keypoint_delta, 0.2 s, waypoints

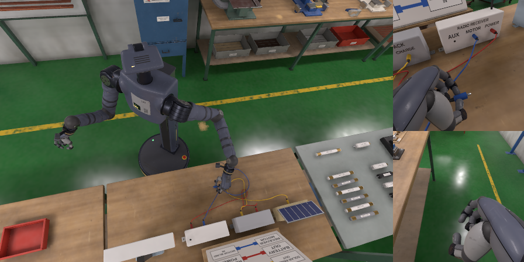R -692 1136 474, 6 90 -44, -98 14 15, 11, tips 17 29 106, 18 66 108, 6 44 74, -10 40 66, -22 39 60. L 229 1273 296, -45 89 -9, -20 0 98, 2, tips 18 -34 107, 18 -57 108, 6 -45 64, -10 -42 57, -22 -41 52. Base. Camera 1310, 7 87 49, 100 -8 0

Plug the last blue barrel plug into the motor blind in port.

R500500500496501500505499499t500500500i500500500m500500500r500500500l500500500 L500493499502501496500501505t500495498i501505497m500500500r500500500l500500500 B500500500
